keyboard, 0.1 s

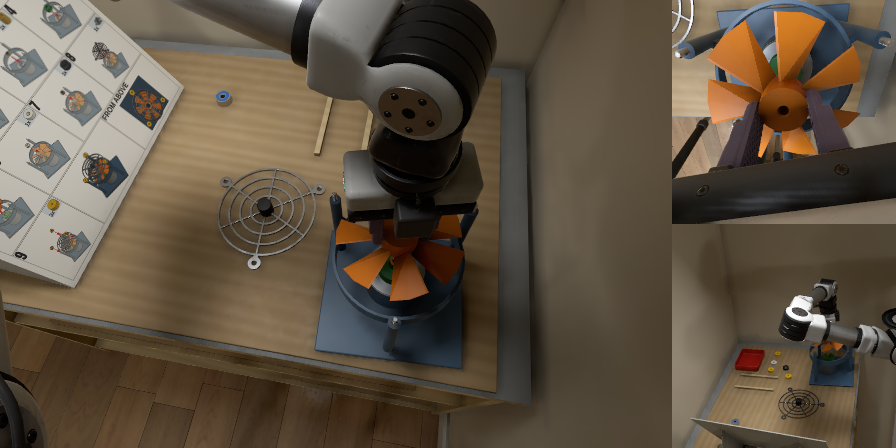R 44 409 192, 0 100 0, 100 0 5, 40. Base. Camera 605, -6 90 44, 100 6 0

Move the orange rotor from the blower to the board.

> a3 r11 w5 x10
